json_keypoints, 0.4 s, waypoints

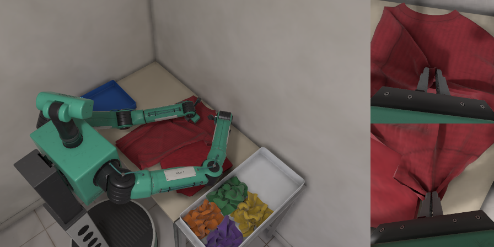R 741 -278 64, 0 0 -100, 98 20 0, 3. L 773 -39 33, 39 12 -91, -8 -98 -16, 16. Base. Camera -163 -810 1543, 46 41 -79, 67 -74 0
{"right": {"points": [740.5, -278.2, 184.0, 729.5, -280.3, 63.9, 751.9, -275.7, 64.0]}, "left": {"points": [726.3, -52.9, 142.7, 771.7, -56.5, 30.2, 774.5, -20.8, 36.0]}, "base": [0.0, 0.0, 0.000]}

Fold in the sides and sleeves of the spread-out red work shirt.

{"right": {"points": [740.6, -278.0, 184.0, 730.2, -280.1, 64.0, 751.4, -275.7, 64.0]}, "left": {"points": [726.4, -54.4, 144.0, 771.9, -56.9, 31.7, 774.5, -23.3, 37.2]}}
